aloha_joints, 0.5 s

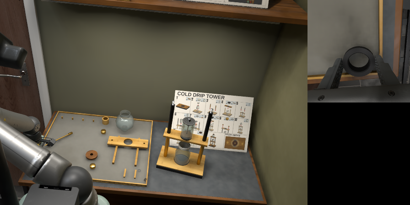R joints -79 60 -50 116 73 44 72, 390 279 827, 0 0 -100, -100 1 0, 55. Torso joints 586. Base. Camera -553 -210 1910, 81 -2 -59, 4 -100 8
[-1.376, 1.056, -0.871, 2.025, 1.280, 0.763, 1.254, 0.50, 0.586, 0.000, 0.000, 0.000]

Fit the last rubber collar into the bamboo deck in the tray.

[-1.293, 1.002, -0.940, 2.070, 1.234, 0.800, 1.137, 0.41, 0.587, 0.000, 0.000, 0.000]
